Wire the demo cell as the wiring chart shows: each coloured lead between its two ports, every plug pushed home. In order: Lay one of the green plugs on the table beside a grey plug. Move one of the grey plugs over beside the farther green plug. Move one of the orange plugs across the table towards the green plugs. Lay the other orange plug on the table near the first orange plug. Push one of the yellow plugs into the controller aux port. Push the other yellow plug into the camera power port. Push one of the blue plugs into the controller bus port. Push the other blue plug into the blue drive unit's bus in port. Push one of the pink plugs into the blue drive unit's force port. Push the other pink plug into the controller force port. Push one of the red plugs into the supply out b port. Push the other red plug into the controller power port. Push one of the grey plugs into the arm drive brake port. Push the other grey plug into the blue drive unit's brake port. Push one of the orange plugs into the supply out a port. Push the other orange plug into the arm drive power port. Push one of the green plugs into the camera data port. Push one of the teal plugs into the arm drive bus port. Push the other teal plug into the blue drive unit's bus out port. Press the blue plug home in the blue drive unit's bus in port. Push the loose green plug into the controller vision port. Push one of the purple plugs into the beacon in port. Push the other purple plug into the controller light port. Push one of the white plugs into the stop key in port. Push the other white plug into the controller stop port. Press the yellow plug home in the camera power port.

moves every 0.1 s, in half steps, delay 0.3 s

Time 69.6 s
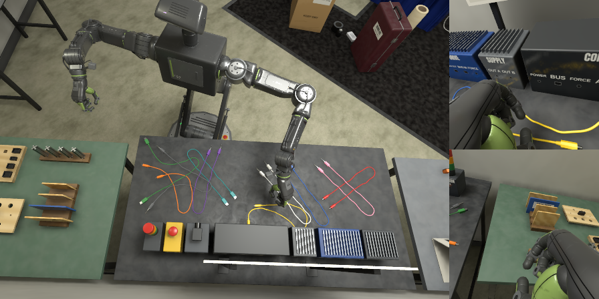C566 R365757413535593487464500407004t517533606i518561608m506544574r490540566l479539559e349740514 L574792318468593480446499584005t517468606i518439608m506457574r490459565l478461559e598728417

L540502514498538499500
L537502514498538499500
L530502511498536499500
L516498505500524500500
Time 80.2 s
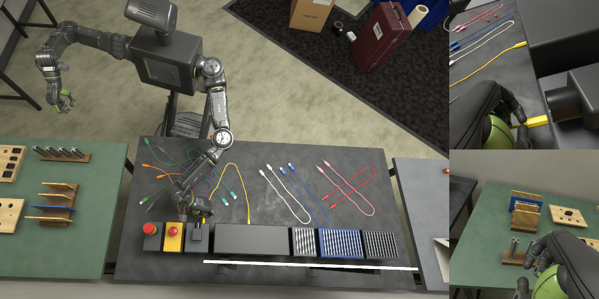C566 R339757410535593487465500406004t517533606i518561608m506544574r490540566l479539559e322740510 L493803298504593464401499486000t515462607i519446608m506455562r490457556l478458551e510746370

L504500505t503502499i500498499m500501507r500501503l501501503
L502496507t502505501i499493500r500502508l501502507
L503482515t502505501i499492501m500501509r500502507
L504468524t500504500l500501504e527480501
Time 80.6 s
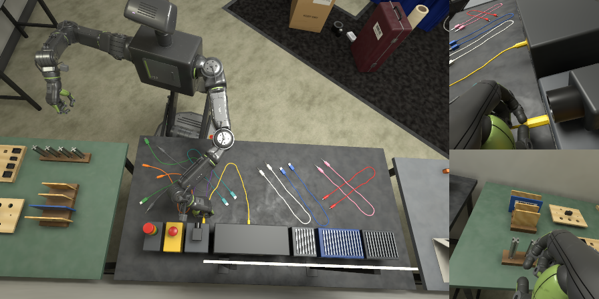C566 R339757410535593487465500406004t517533606i518561608m506544574r490540566l479539559e322740510 L493804298504593464401499486000t515462607i519446608m506455563r490457556l478458551e511746370

L508464529500510500500i500498500r500501503l500500502e544480506
L511466534500522500500e561482512
L519468538500538500500l500500501
L526472545500554500500
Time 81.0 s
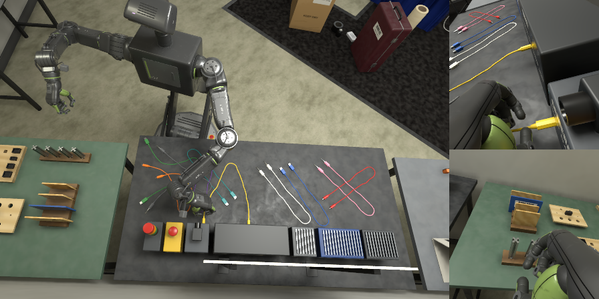C566 R339757410535593487465500406004t517533606i518561608m506544574r490540566l479539559e322740510 L493799301504593463401499487004t518467607i518438608m506457573r490460565l479460558e515744371

L533474556500570500500
L541480565500582500500
L546486571500588500500
L548492572499590502500
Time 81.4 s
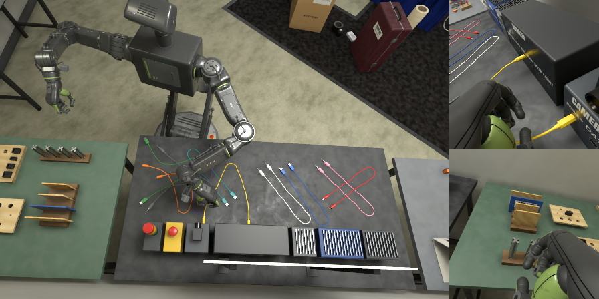C566 R339757410535593487465500406004t517533606i518561608m506544574r490540566l479539559e322740510 L497793311492593464402499520005t517467606i518439608m506457574r490460566l479460559e532740376

L548498572499590502500
L546502568500588500500
L540502559499578502500
L536502548499566502500
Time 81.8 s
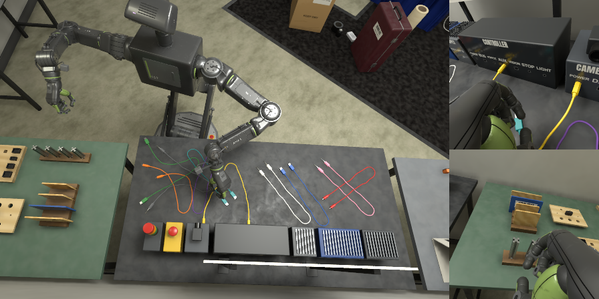C566 R339757410535593487465500406004t517533606i518561608m506544574r490540566l479539559e322740510 L505791326472593477434499575005t517467606i518439608m506457574r490460566l478460559e560735398

L532502543499558502500
L529502538499552502500
L527500534499548502500
L527502531500546500500
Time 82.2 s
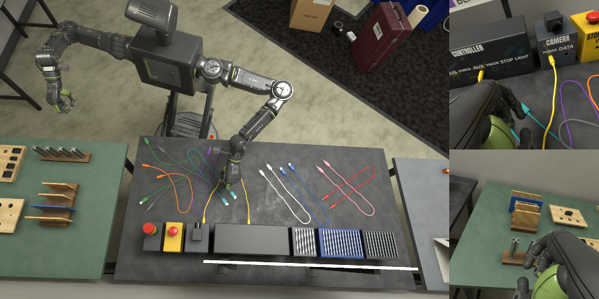C566 R339757410535593487465500406004t517533606i518561608m506544574r490540566l479539559e322740510 L513792340464593495484499599005t517467606i518439608m506457574r490460566l478460559e573727421

L525502532500548500500
L526504535500550500500e505504516
L528502539500554500500e505512514
L526502541499556502500
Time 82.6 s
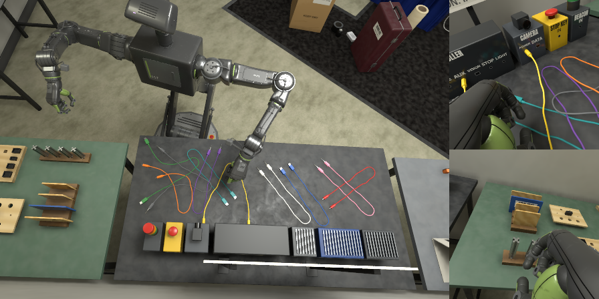C566 R339757410535593487465500406004t517533606i518561608m506544574r490540566l479539559e322740510 L519792348464593508520499598005t517467606i518439608m506457574r490460566l478460559e576724430

L527502544499558502500
L527502546500562500500
L524502541500554500500
L519502530500542500500
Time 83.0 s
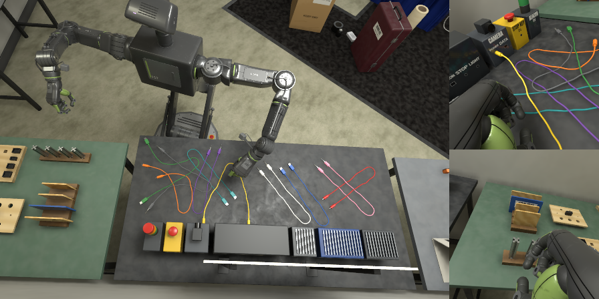C566 R339757410535593487465500406004t517533606i518561608m506544574r490540566l479539559e322740510 L525793357469593521556500583005t517467606i518439608m506457574r490460566l478460559e576725433

L511502519500526500500
hold
hold
L500498500
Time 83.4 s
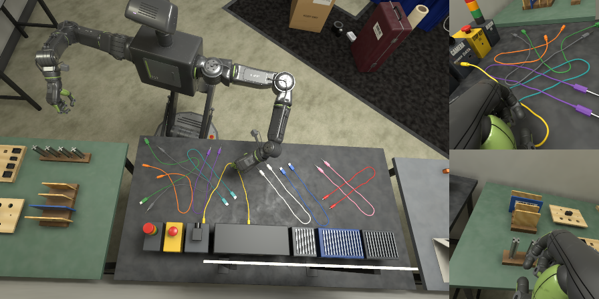C566 R339757410535593487465500406004t517533606i518561608m506544574r490540566l479539559e322740510 L531794366478593531582500558005t517467606i518439608m506457574r490460566l478460559e576726431

hold
B499504500
B497511500
B495521500
B492530500
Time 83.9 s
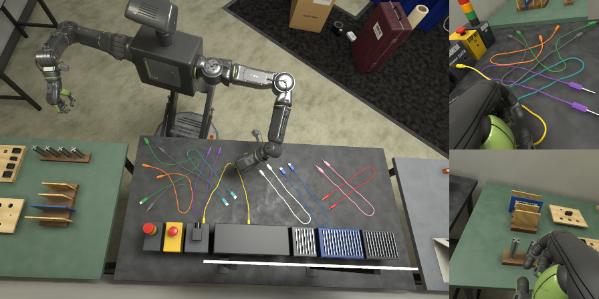C566 R339757410535593487465500406004t517533606i518561608m506544574r490540566l479539559e322740510 L531794366478593531583500556005t517467606i518439608m506457574r490460566l478460559e576726430

B490539499
B488547499
B487552499
B486556500
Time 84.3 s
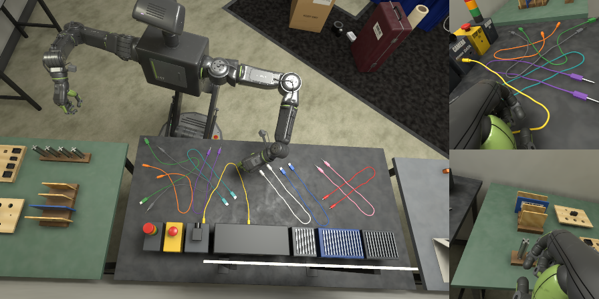C566 R346757410535593487465500406004t517533606i518561608m506544574r490540566l479539559e330740509 L538793366479593531583500556005t517467606i518439608m506457574r490460566l478460559e584726430

B485560500
B484562499
B484562499
B485561499
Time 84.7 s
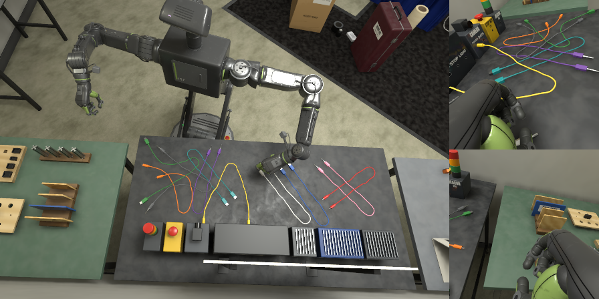C566 R373757409535593487465500406004t517533606i518561608m506544574r490540566l479539559e353740509 L565794365479593531583500556005t517467606i518439608m506457574r490460566l478460559e607726429

B486558500
B486554499
B488548499
B490541499
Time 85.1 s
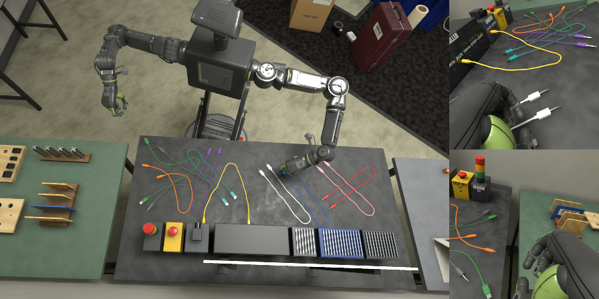C566 R401757408535593487465500406004t517533606i518561608m506544574r490540566l479539559e381740508 L593794363478593531583500556005t517467606i518439608m506457574r490460566l478460559e634726428

B492533500
B493524500
B496514500
hold
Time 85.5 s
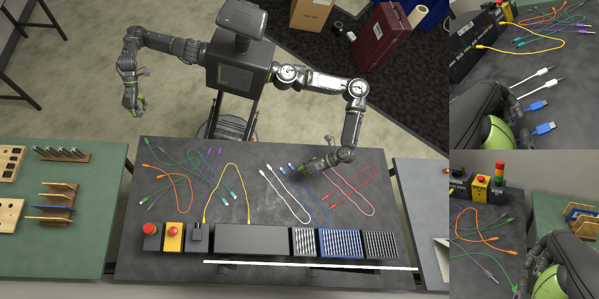C566 R420757407535593487465500406004t517533606i518561608m506544574r490540566l479539559e403741507 L611794362478592531583501556005t517467606i518439608m506457574r490460566l478460559e656726426

hold
hold
hold
hold
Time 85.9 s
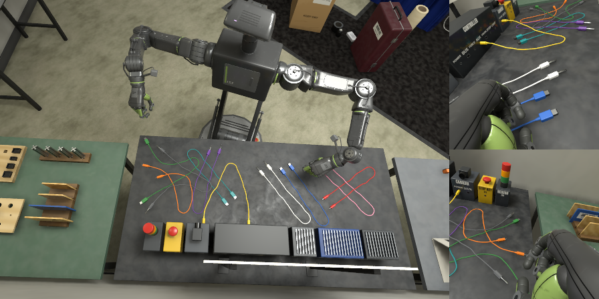C566 R427757407535593487465500406004t517533606i518561608m506544574r490540566l479539559e410741507 L618794362479593531583500556005t517467606i518439608m506457574r490460566l478460559e664726426

hold
hold
hold
L496500499
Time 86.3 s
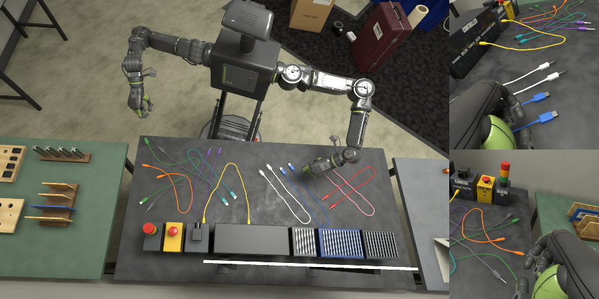C566 R426757407535593487465500406004t517533606i518561608m506544574r490540566l479539559e410740507 L618794362479593531583500556005t517467606i518439608m506457574r490460566l478460559e663726426

L486514499
L476530499
L468542498500502500500
L463548499
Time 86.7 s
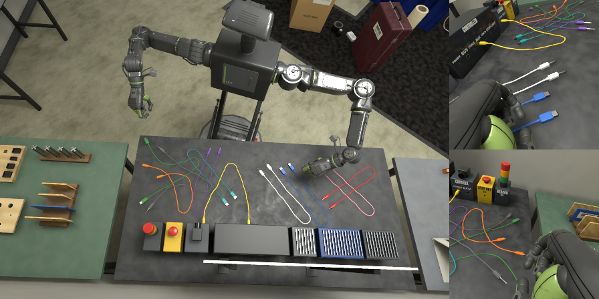C566 R426757407535593487465500406004t517533606i518561608m506544574r490540566l479539559e410740507 L617794362479593531583500556005t517467606i518439608m506457574r490460566l478460559e663726426

L466548499498502499500
L470550499
L483546499500502500500
L493540499
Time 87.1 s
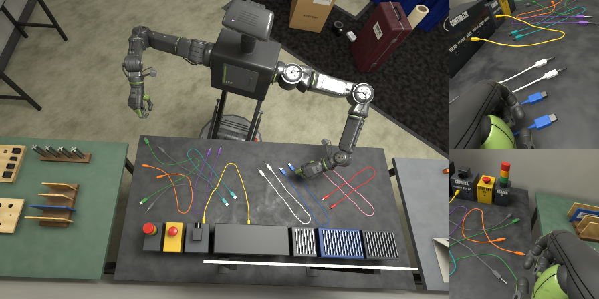C566 R426757407535593487465500406004t517533606i518561608m506544574r490540566l479539559e410740507 L610804362479593532584500555005t517467606i518439608m506457574r490460566l478460559e662727421

L498530499498500499500
L500524500
L502512501
hold
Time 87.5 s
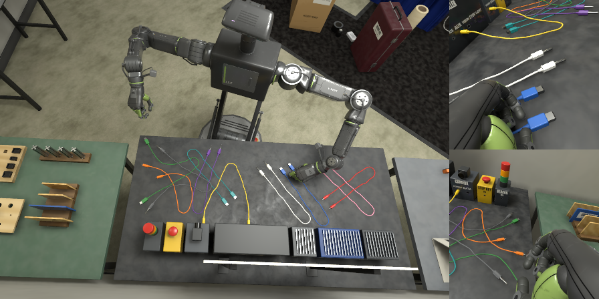C566 R426757407535593487465500406004t517533606i518561608m506544574r490540566l479539559e410740507 L607813361480593532584500554005t517467606i518439608m506457574r490460566l478460559e660730415

hold
Lt500500501
Li499500501
L500502500
L500500500t499500502
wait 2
Lt499501501
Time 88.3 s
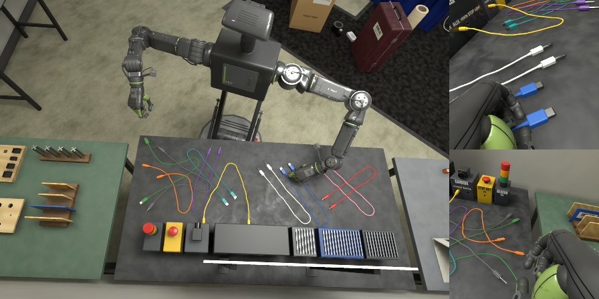C566 R426757407535593487465500406004t517533606i518561608m506544574r490540566l479539559e410740507 L607815361480593531584500554004t518467606i518439608m506457574r490460566l478460559e660730414

hold
Lt499496500i500505500
Lt500496500i501505500
Li501506500
Lt500498500i501505500
Li501505500
Lt500501499i500502499
Lt500496497i501506496m500500498r500499498l500500498
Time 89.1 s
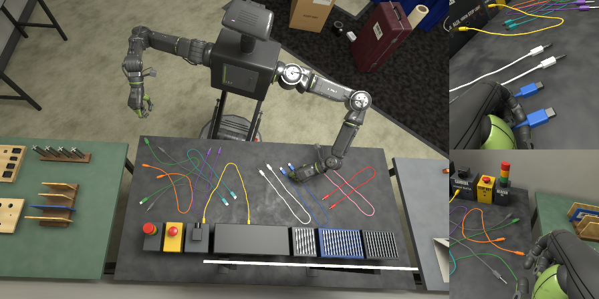C566 R426757407535593487465500406004t517533606i518561608m506544574r490540566l479539559e410740507 L607815361480593531584500554000t518463606i519444608m506457574r490460566l478460559e660730414

L500502503t501491495i502509494m500500497r500500497
L500500503i502510495m500500497l501500497
L499492502t501492497i500508496m500500497r500500497
L500482500t501492496i498508496m500500497r500500497l501499498
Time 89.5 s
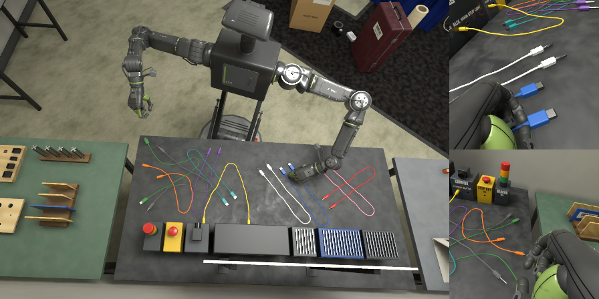C566 R426757407535593487465500406004t517533606i518561608m506544574r490540566l479539559e410740507 L607815361480593531584500554000t518464606i519446608m506457573r490460566l478460559e660730414

L498464499t501494498i500506497m500500497r500500497l501500498
L497452498500496500500t501496499i499504498m500500497r500500497l500500498
L494452495502482501500m500500497l500500498
L495456491502464501500m500500497r500499497l500500498
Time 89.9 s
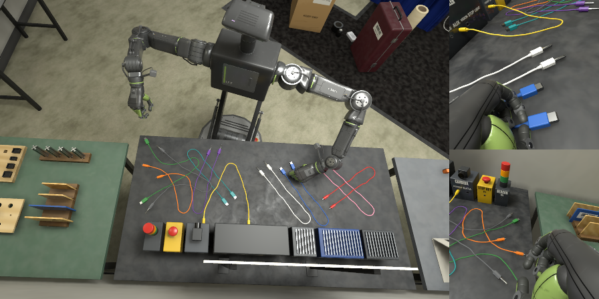C566 R426757407535593487465500406004t517533606i518561608m506544574r490540566l479539559e410740507 L607814361480593531584500554000t517463606i521448608m507457569r490460562l479460556e660730415

L488456483500450500500t501495498i501505497m500499498l500499498
L480454477500440500500
L475462473500444500500m500499499r499499499
L475472473502450501500t501494497i501506496m500499499l500499499
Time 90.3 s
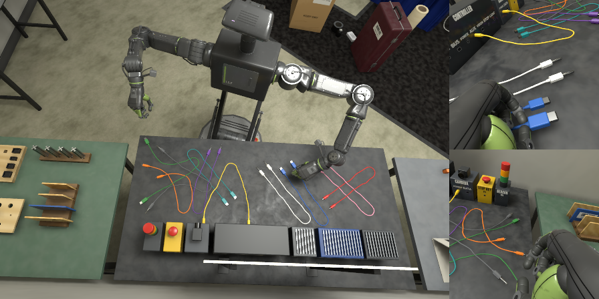C566 R426757407535593487465500406004t517533606i518561608m506544574r490540566l479539559e410740507 L606804360476593529576500565000t517463606i519447608m507457565r490460559l479460553e662727421

L474478475500454503500t501493497i501507496r499499499
L474482472500456503500t501495498i501505497m500500499r500499499
L474486472500458500500r500498499
L472488474500458500500r500499500
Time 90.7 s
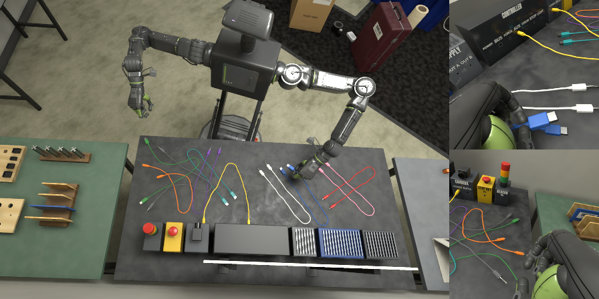C566 R426757407535593487465500406004t517533606i518561608m506544574r490540566l479539559e410740507 L601796354467593517544499590000t517463606i519448608m507455564r490459557l478459552e663724427

L472490471500454500500
L470492467502450501500t501494497
L468494463500446500500
L463496456500438500500t501493497i501507496
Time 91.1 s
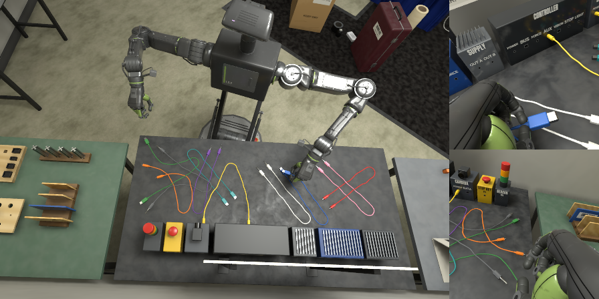C566 R426757407535593487465500406004t517533606i518561608m506544574r490540566l479539559e410740507 L595793348463593506514500599000t517463606i519448608m507455563r490457556l478458551e663724424

L457496451500432500500t502492496
L455498450500430500500t502491496i502508495r500499499
L455500450500430500500t502490495i502509494
L455502450501430498500i502510494e408540390
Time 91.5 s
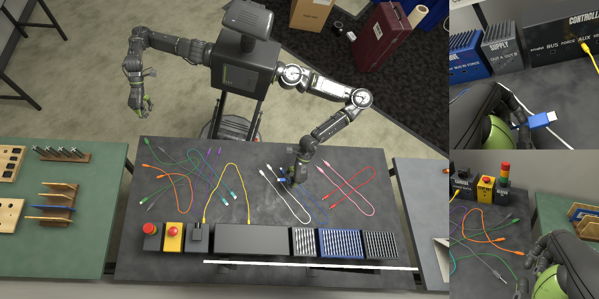C566 R426757407535593487465500406004t517533606i518561608m506544574r490540566l479539559e410740507 L588792339464593491474499596000t517463606i519448608m507455563r490457556l478458551e659730412

L456504453501428498500e391534395
L457506451501428498500e386528409
L460510451503430500500e382524424
L463514453503434500500e383524439
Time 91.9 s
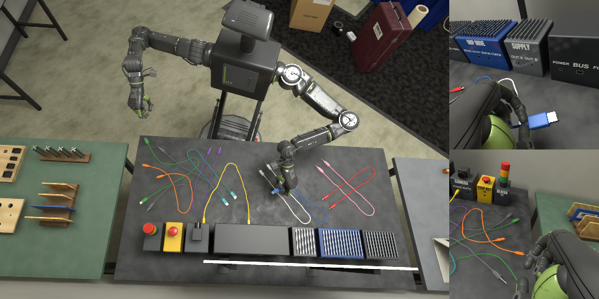C566 R426757407535593487465500406004t517533606i518561608m506544574r490540566l479539559e410740507 L580792329471592475434500575000t517462606i521448608m507455563r490457556l478458551e643739389

L466514456500436500500t502491495i502509494e387522453
L474514465500446500500t502490495
L482516471500460500500
L491526470500476500500
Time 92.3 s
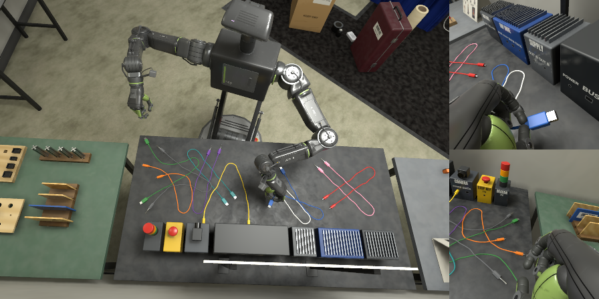C566 R426757407535593487465500406004t517533606i518561608m506544574r490540566l479539559e410740507 L571794316490593464404499526000t517463606i519448608m507455563r490457556l478458551e619745372

L495532468
L499522479
L501508493500500500500
Lt502492496i502508495
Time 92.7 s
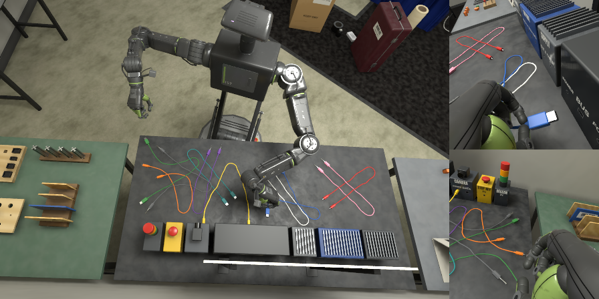C566 R426757407535593487465500406004t517533606i518561608m506544574r490540566l479539559e410741507 L567799308502593463400500495000t517462606i519448608m507455563r490457556l478458551e601748368

Lt501495497i501506497
L502498501t501495498i501505498
L502500494509496505500i501505497
L504504485520492510500
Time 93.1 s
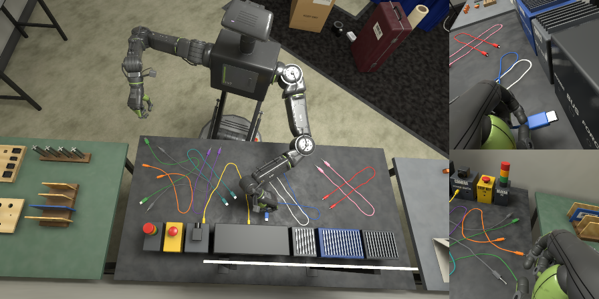C566 R426757407535593487465500406004t517533606i518561608m506544574r490540566l479539559e410741507 L566802305502593463400500494000t517463606i519448608m507455563r490457556l478458551e598750367

L505504481526490512500r500501501
L504504482524490511500t502494497
L504502485515494507500t502495497
L503500487505498504500m500500501
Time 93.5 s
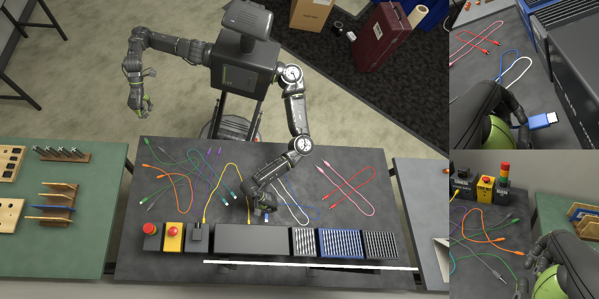C566 R426757407535593487465500406004t517533606i518561608m506544574r490540566l479539559e410741507 L566803304500595470400497491000t516463607i519448608m507455563r490457556l478458551e596749367

L502496484
L501496483
L500498490
Lt501494498
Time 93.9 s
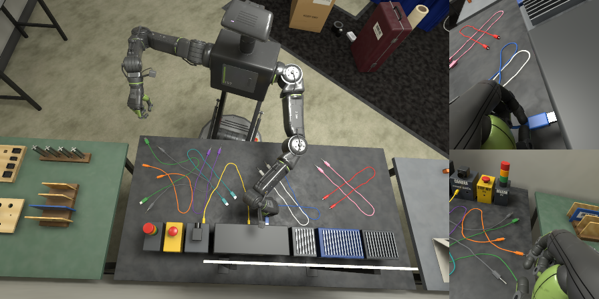C566 R426757407535593487465500406004t517533606i518561608m506544574r490540566l479539559e410741507 L566804300496598482401493486000t517463606i519448608m507455563r490458557l478458551e589747366

Lt502493497i501507496m500500499r500499499
Lt502492497
L502500497t503491496i502508495
L501498493497500500500i502509495
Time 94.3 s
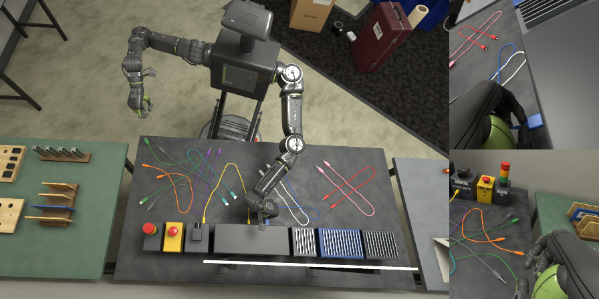C566 R426757407535593487465500406004t517533606i518561608m506544574r490540566l479539559e410741507 L566803298496598481401493485000t516463606i519448608m507455564r490458557l478458551e586746365

L498496486492500501500
L498498483482500501500t502492496i500508495
L501498483476500502500
L502498484482500501500t503493496
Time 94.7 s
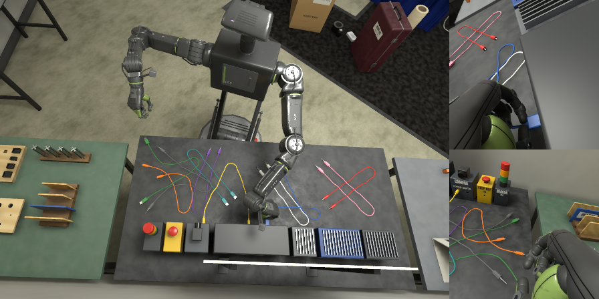C566 R426757407535593487465500406004t517533606i518561608m506544574r490540566l479539559e410740507 L566804298496598481401493485000t516462606i520448608m507455563r490457556l478458551e585746365

hold
hold
hold
L500496497t502494497i500507496m500500501r500500501
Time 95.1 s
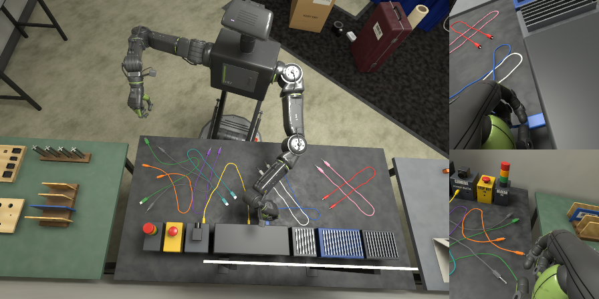C566 R426757407535593487465500406004t517533606i518561608m506544574r490540566l479539559e410740507 L566804296495595469401491486000t516462606i520447609m507455563r490457556l478458551e589748366

L499498504t502499498i500502497m500501505r499500503l501501503
L499498507t501503499i499494499m500501506r500502505l501502507
L498496509t501505500i499492500m500502508r500503508l500502505e506494499
L501484516t501505501i499493500m500500506r500502506
